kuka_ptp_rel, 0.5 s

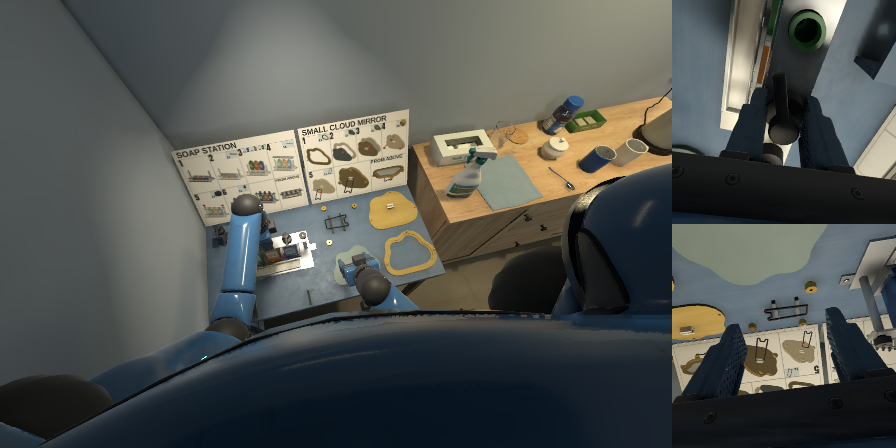R joints -29 -32 116 -21 -49 35, 351 -136 136, 63 3 -78, -5 100 0, 70. L joints -13 10 86 0 -95 -73, 484 120 127, -1 0 -100, 100 7 -1, 31. Torso joints 845. Base. Camera 91 -15 951, 44 -11 -89, -24 -97 0

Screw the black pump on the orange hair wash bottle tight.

R: PTP_REL {A1 0.04, A2 0.02, A3 -0.02, A4 0.04, A5 0.01, A6 -0.05}
L: PTP_REL {A1 -0.03, A2 0.07, A3 -0.36, A4 0.05, A5 0.31, A6 -63.82}
L: GRIP(20.5)
